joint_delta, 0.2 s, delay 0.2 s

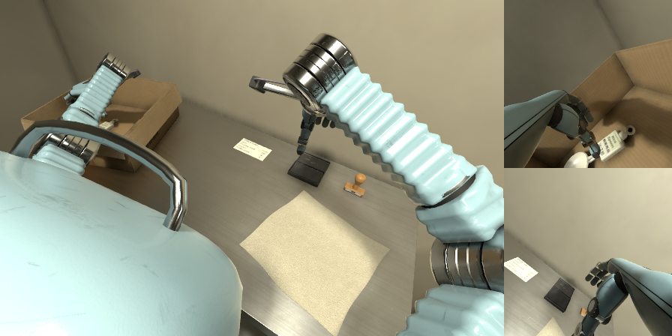R joints 106 45 -54 97 61 -98 68, 599 -1 1167, 0 0 -100, 100 0 0, 108, tips 16 23 126, 25 155 127, 7 155 127, -11 156 122, -28 156 103. L joints 68 65 -16 31 6 -87 69, 519 735 988, 0 0 -100, 19 -98 0, 50, tips 16 -56 128, 24 -122 127, 7 -123 127, -11 -123 122, -28 -126 106. Torso joints 329. Camera 135 -91 1462, 66 33 -68, 51 -85 9

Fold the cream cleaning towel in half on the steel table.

L583529493552484411428492t500494500i500506500m500506500r500505500l500505500
